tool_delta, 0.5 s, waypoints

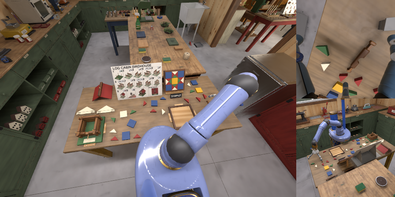R 610 712 434, 13 99 2, -98 14 -13, 142, tips 0 -104 131, 90 52 132, -90 52 133. Base. Head -8 55. Camera 769, 0 82 57, 100 0 0

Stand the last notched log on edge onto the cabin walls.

R498507529499500500500t500501501i500500500m500500500 B500500500 E500500
